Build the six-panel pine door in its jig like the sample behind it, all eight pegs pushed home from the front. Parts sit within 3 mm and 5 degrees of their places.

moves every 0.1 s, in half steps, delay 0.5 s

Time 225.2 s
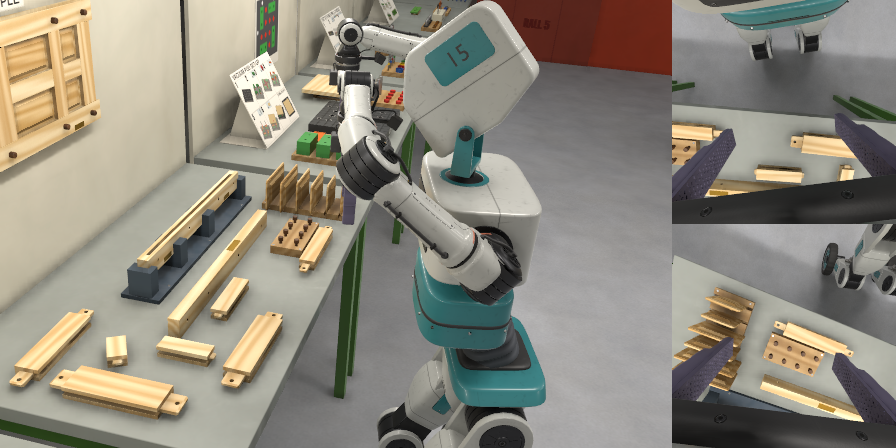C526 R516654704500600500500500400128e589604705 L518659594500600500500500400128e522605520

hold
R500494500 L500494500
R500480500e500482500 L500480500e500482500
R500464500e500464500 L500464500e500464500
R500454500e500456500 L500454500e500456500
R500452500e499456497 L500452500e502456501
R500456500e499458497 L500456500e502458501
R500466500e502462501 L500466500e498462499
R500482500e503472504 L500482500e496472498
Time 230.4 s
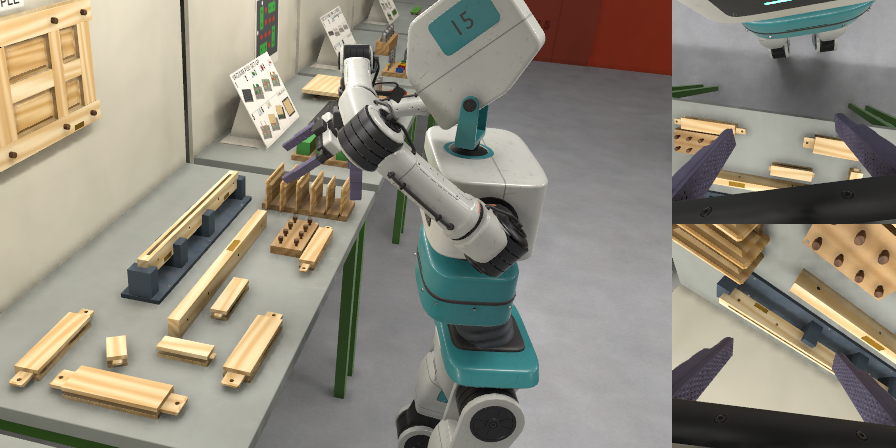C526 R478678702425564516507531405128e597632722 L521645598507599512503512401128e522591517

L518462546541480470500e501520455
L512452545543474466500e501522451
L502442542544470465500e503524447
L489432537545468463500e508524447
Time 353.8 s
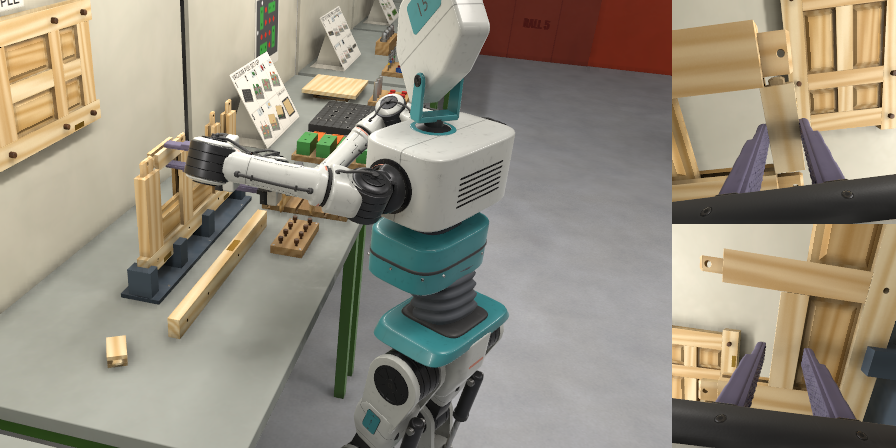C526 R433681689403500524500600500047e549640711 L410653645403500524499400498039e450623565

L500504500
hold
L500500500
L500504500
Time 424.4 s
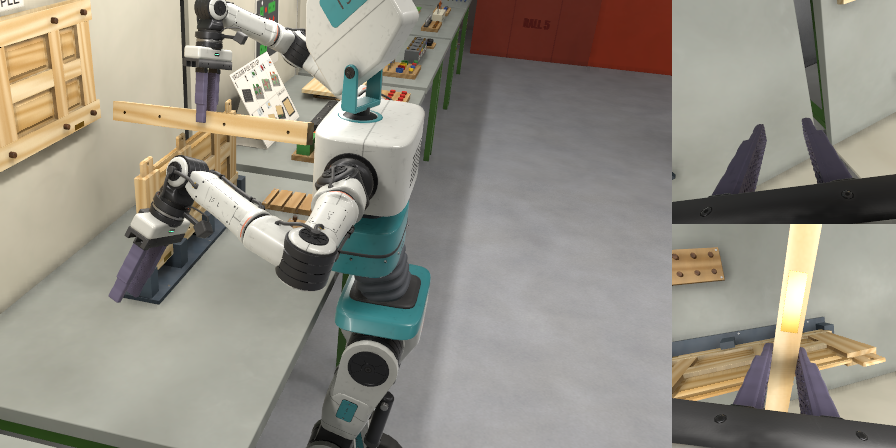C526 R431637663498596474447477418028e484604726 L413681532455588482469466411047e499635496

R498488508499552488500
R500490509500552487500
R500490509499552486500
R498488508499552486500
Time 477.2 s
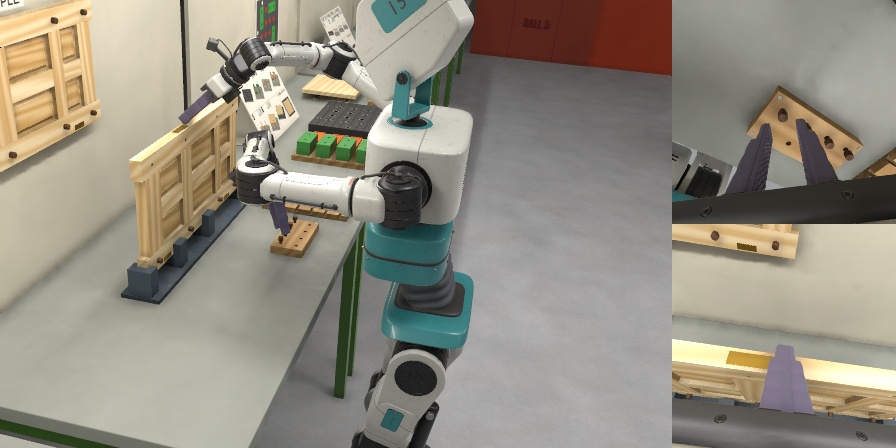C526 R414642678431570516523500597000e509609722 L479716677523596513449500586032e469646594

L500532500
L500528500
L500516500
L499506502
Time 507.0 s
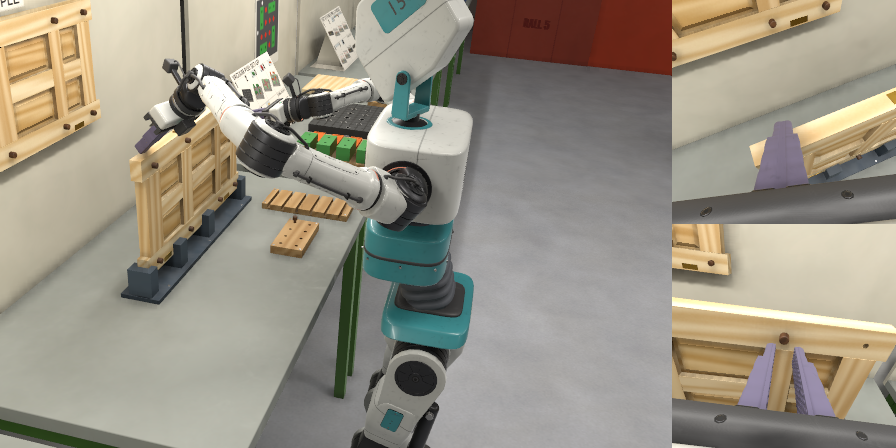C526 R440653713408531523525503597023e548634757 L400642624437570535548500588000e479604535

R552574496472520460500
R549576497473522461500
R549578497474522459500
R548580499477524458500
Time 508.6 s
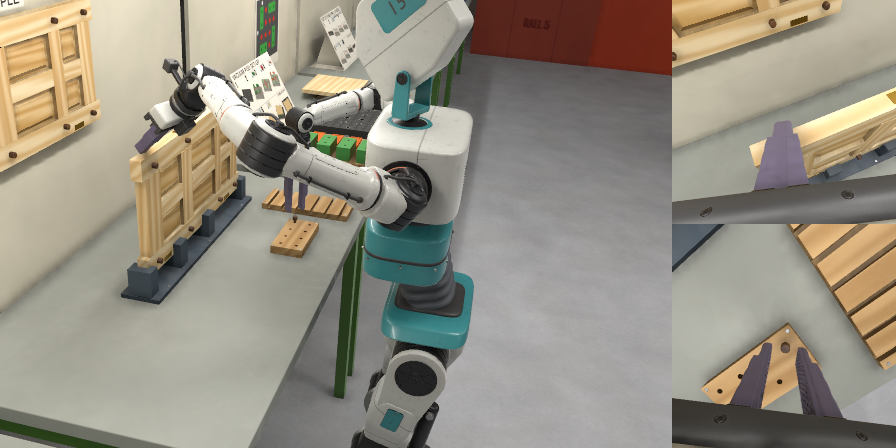C526 R486717710500600500586500551032e544641756 L400642624437570535548500588000e479604535

R498526499
R497528501
R500522500
hold
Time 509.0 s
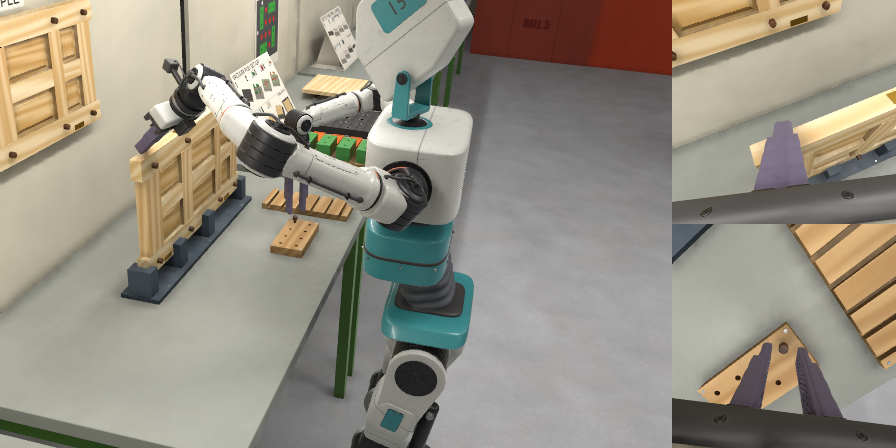C526 R486718709500600500586500551032e544642756 L400642624437570535548500588000e479604535

hold
hold
R497500501500500500468
hold
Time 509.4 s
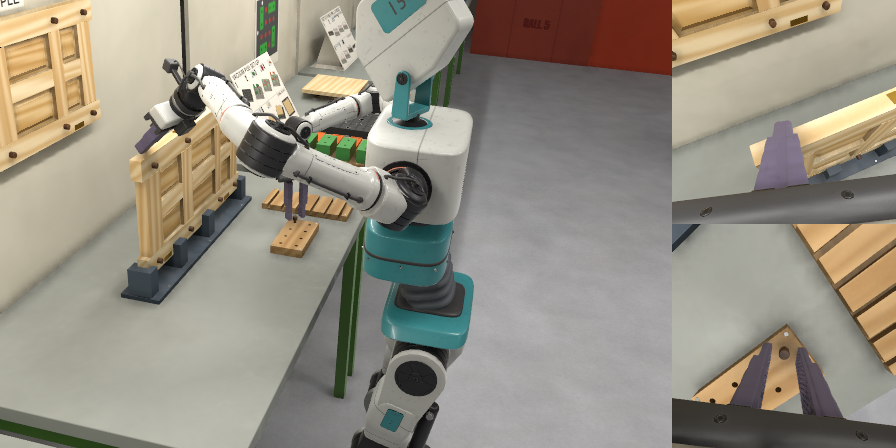C526 R486723710501600500586499551032e543643756 L400642624437570535548500588000e479604535

hold
hold
hold
hold
R500490500
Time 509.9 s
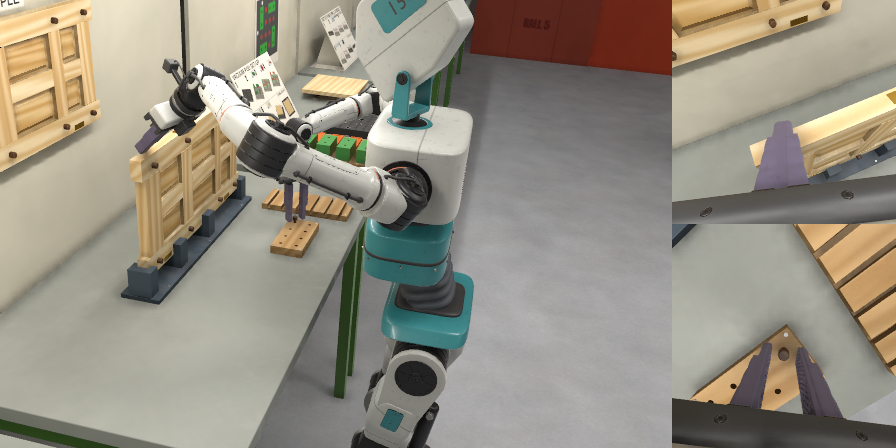C526 R486723710500600500586500551032e543644756 L400642624437570535548500588000e479604535

R500470500
R498454499e504478502 Le499500502
R498448499e503476504
R500460500e504484502
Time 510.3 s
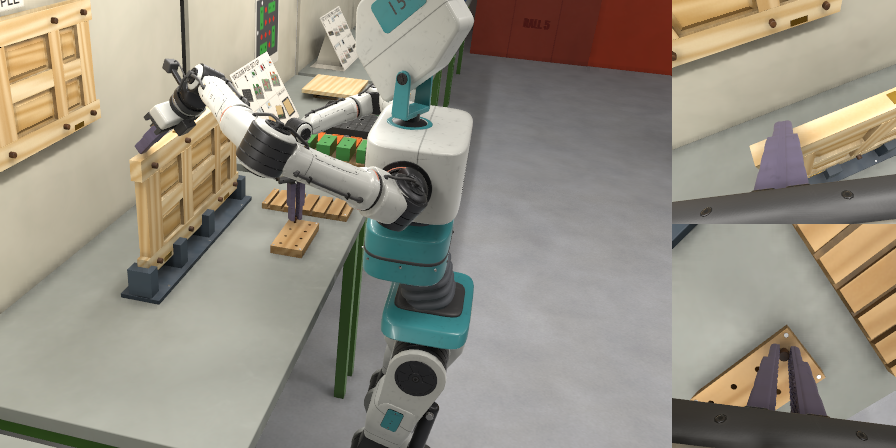C526 R486723710500600500586500551013e543644756 L400642624437570535548500588000e479604535

R500482500
hold
hold
R476468512502494513500
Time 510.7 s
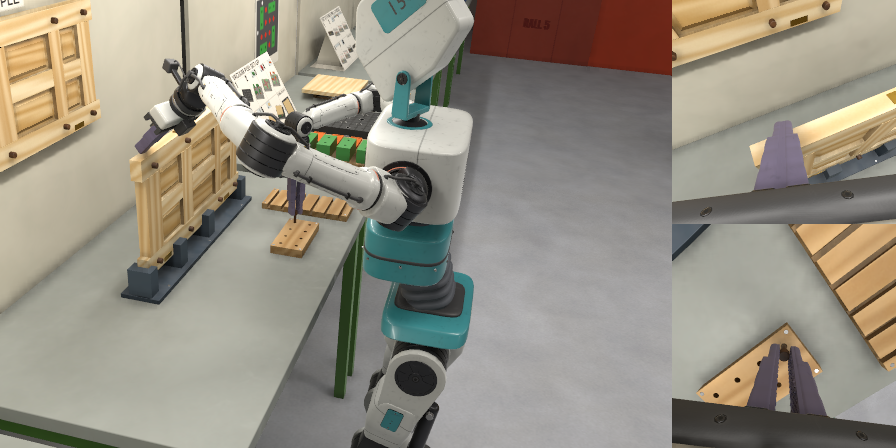C526 R486717709500600500586500551013e544641756 L400642624437570535548500588000e479604535

R454436523506488526500
R447418531512482536500
R443414535517478541500
R445418539519476544500
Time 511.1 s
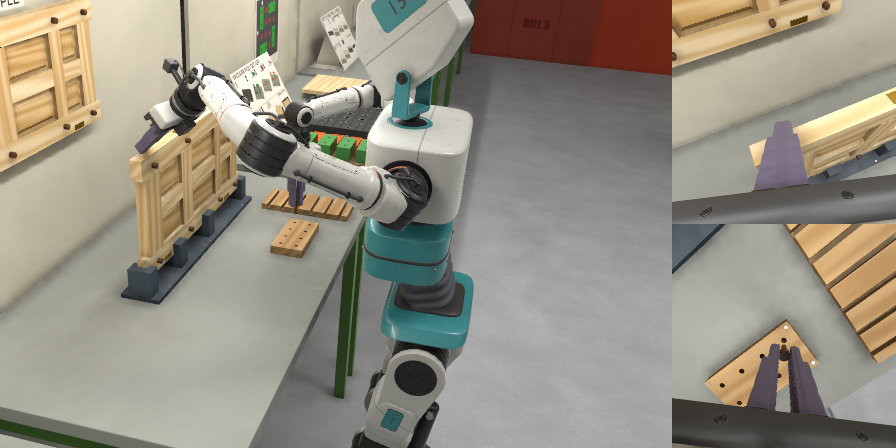C526 R486712709500600500586500551013e544639756 L400642624437570535548500588000e479604535

R451426537521478545500
R456430535523478546500
R458432536524478545500
R461436536527480544500
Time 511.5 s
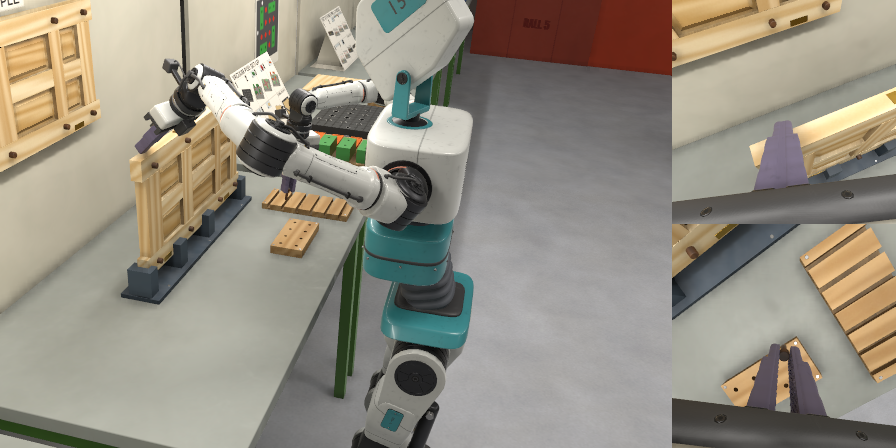C526 R478700714483598504580511558013e548636757 L400642624437570535548500588000e479604535

R463440535529482543500
R466442534529484543500
R469444533531486544500
R469446533534488543500
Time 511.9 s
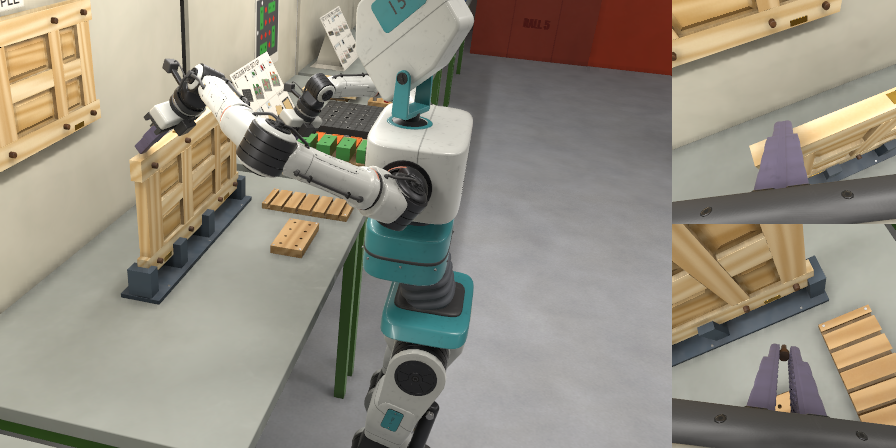C526 R467683722450585513562525574013e559635759 L400642624437570535548500588000e479604535

R471448532534490543500
R471450532534492543500
R473452529535492541500
R475462525532496538500
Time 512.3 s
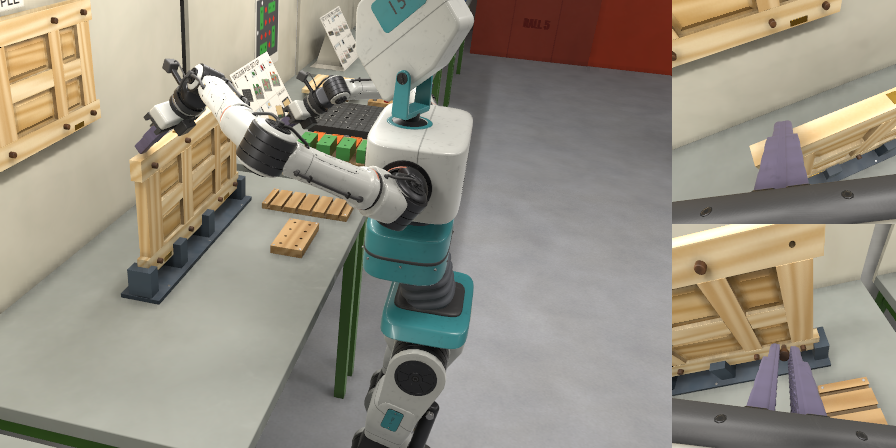C526 R459669729423561520542525587013e571637760 L400642624437570535548500588000e479604535

R479472523529498531500
R485482510517498518500
hold
hold
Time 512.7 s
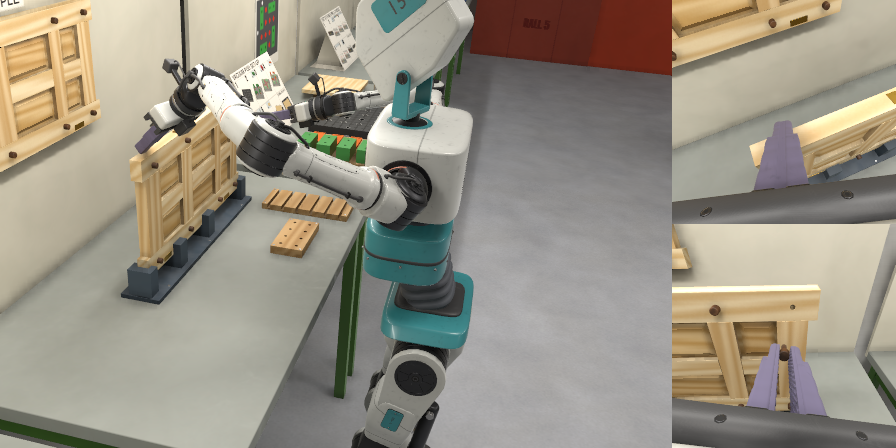C526 R453657737407527524528513595013e580639759 L400642624437570535548500588000e479604535

hold
hold
hold
hold
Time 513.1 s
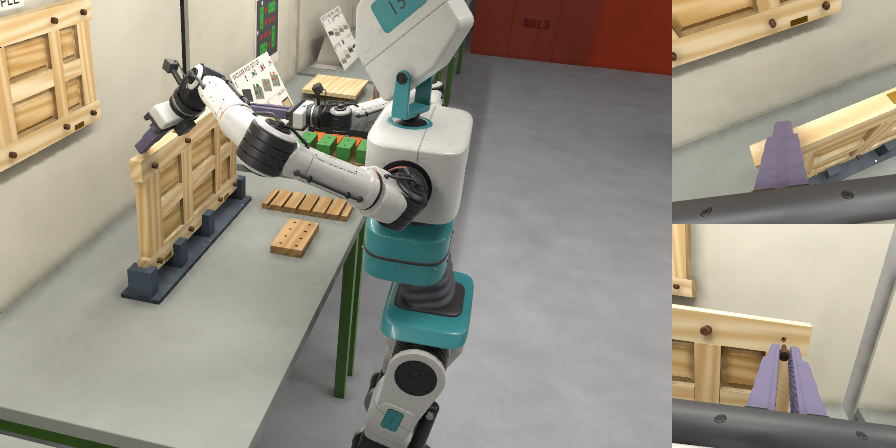C526 R449651741403501524524500597013e580641759 L400642624437570535548500588000e479604535

hold
R484498505499500502500
R471498507
R471502507
R479502505
R482500504
R479500505
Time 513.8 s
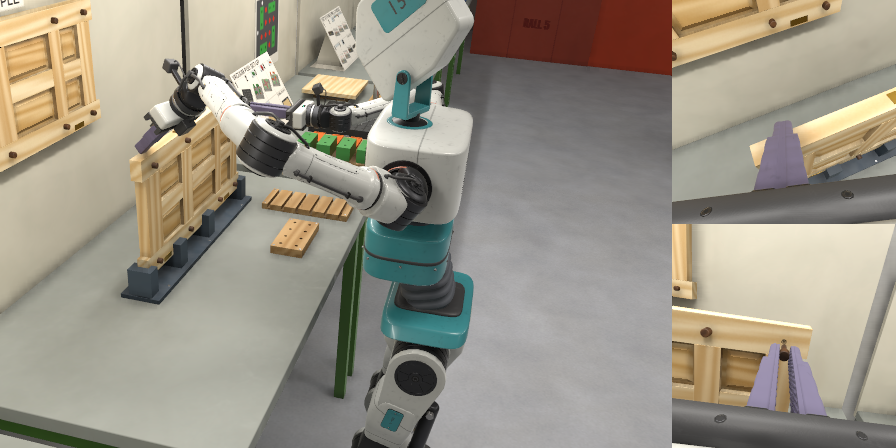C526 R447651741403500524524500597013e579641760 L400642624437570535548500588000e479604535

R475500505502500501500
R474500506e477494501 Le499502502
R479502505
R486500504
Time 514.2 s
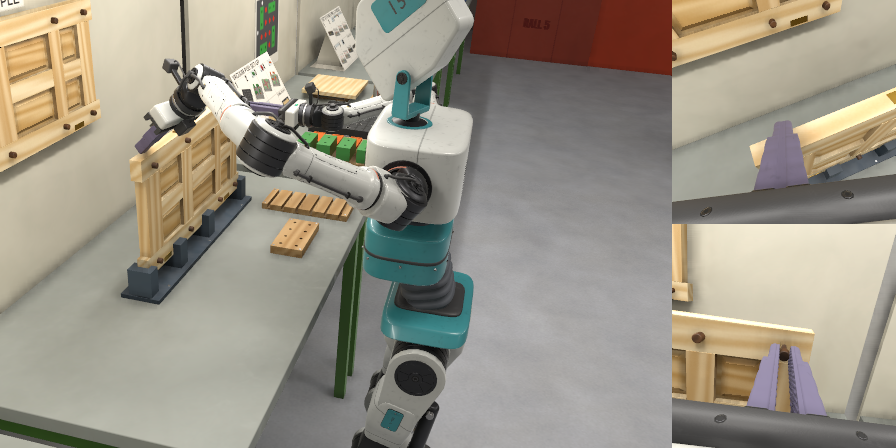C526 R443651742403500524524501597013e575641760 L400642624437570535548500588000e479604535

R492500502
hold
hold
R497500501500500500510
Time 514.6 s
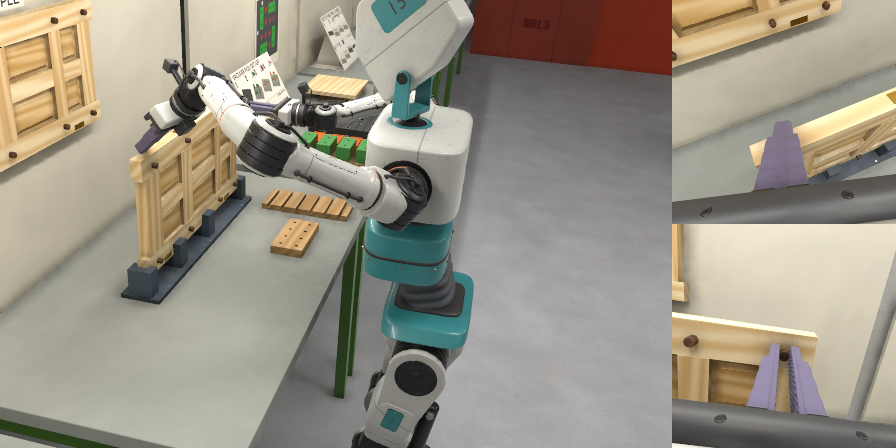C526 R438651743403499524524500597013e570641760 L400642624437570535548500588000e479604535

hold
hold
R500500500
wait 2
R503502499 L499510497
R529502493 L499498497
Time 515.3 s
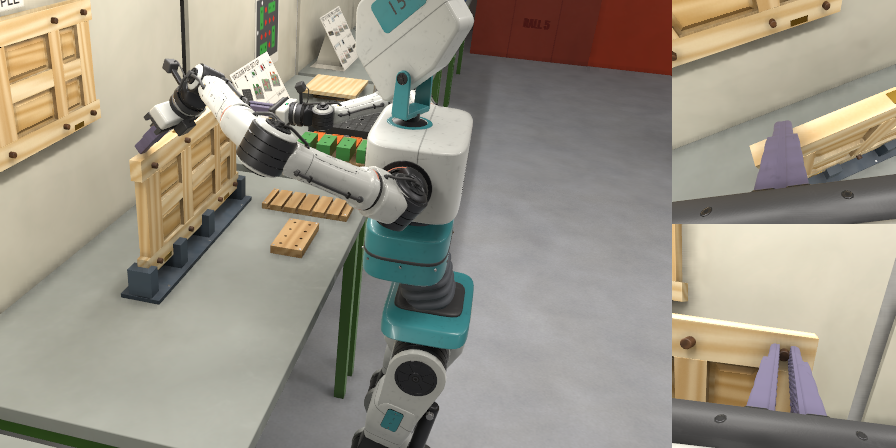C526 R436651744403500524524500597013e569641760 L400642624437570535548500588000e479604535

R558498486 L504482497
R574484481 L519468494
R578474481500500500509 L540466489
R573468482 L563474484
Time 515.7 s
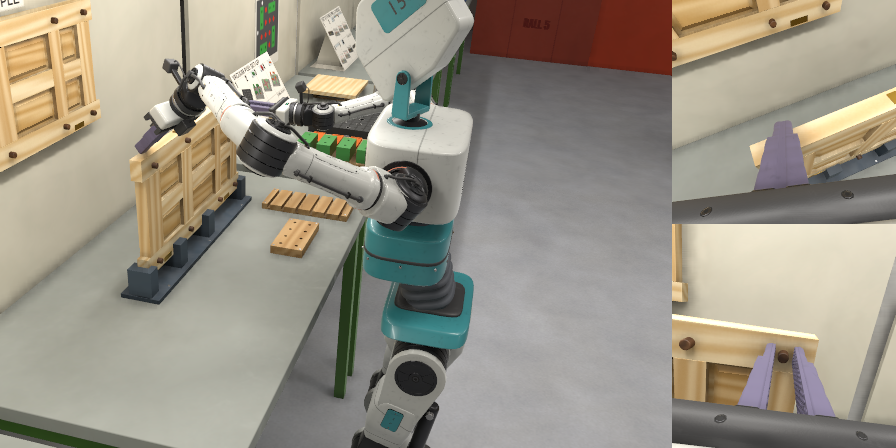C526 R436651744403499524524500597022e569641760 L400642624437570535548500588000e479604535

R559468484 L584480479500500500532
R532480490 L592478477e538484459
L589476477e538482463
L581480480499500497500e532486470
